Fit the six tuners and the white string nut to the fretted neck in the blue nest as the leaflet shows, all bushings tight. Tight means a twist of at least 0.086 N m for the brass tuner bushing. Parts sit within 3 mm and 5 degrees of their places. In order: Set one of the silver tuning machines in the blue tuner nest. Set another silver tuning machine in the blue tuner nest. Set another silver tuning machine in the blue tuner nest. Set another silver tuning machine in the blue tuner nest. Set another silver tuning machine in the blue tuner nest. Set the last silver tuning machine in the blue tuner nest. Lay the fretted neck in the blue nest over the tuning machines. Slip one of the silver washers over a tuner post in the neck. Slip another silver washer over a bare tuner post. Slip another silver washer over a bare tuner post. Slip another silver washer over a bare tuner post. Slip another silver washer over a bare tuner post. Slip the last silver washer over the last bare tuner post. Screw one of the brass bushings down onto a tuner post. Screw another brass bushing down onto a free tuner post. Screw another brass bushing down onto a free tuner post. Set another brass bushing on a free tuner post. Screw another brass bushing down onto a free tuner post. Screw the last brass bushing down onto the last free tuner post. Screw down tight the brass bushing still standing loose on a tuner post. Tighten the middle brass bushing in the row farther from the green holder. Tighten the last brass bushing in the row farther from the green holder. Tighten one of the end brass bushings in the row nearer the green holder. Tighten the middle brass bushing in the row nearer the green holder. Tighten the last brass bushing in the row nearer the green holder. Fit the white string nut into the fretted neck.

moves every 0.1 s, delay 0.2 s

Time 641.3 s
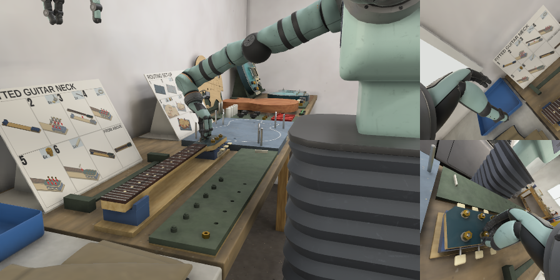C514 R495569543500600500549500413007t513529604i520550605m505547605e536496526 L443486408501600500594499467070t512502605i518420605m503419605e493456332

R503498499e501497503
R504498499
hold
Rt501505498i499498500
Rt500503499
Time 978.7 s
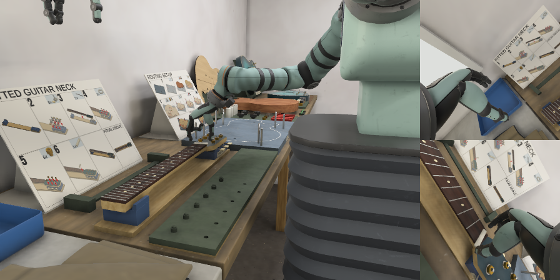C514 R492564516501600505400501509033t513508605i513572606m505536562e582516545 L443486409501600500594499467070t512502605i518420605m503419605e493457332

R501499500498500501500t500485499i500512500
Ri500510499
Ri500506499
hold
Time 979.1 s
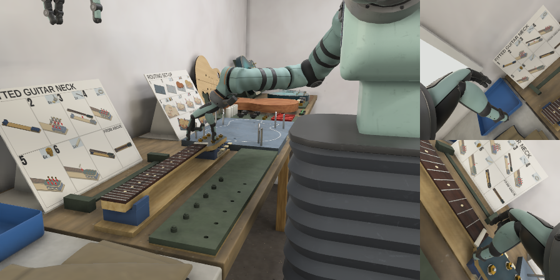C514 R492564517499600500400499508052t513495605i513583605m505536562e584516546 L443486409501600500594499467070t512502605i518420605m503419605e493457332

hold
hold
hold
R501498499
hold
R501499499
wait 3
Rt500499500
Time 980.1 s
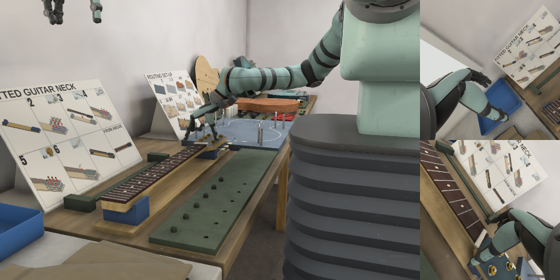C514 R492564516499600500400499508059t512491604i513587604m505536562e584516545 L443486408501600500594499467070t512502605i518420605m503419605e493457332

Ri500501500
Rt500499499i500502499
Rt500499500
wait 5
Rt500508500i500490499
Rt500512497i500483491
Rt500515490i500484488
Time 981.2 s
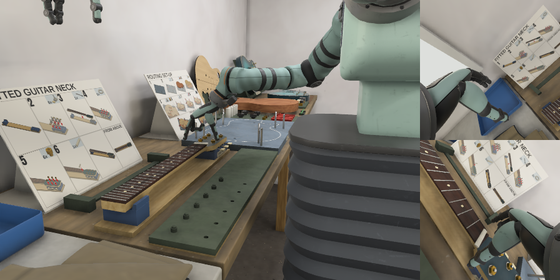C514 R492564516499600500400499508060t512490603i513589604m505536562e584516545 L443486408501600500594499467070t512502605i518420605m503419605e493457332

Rt500512488i500496494
Rt500504493i500498495
Rt500502497i500500499
Rt500502501i500495498m500500499
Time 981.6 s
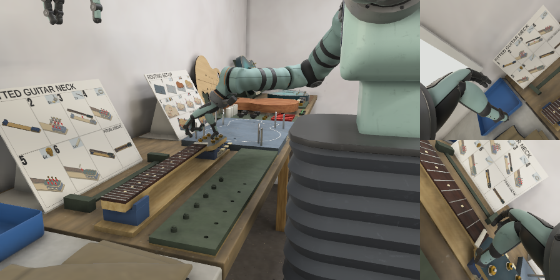C514 R492564516499600500400499508035t513507594i513572595m505536562e584516545 L443486408501600500594499467070t512502605i518420605m503419605e493457332

Rt500501499i500499499m501500500
Rt500501500i500499500
R501499500t500503500i500497500m500500499
R501500500t500500498i500501499m499500500
R501501499t500500498i500501499
R501503499m500500501
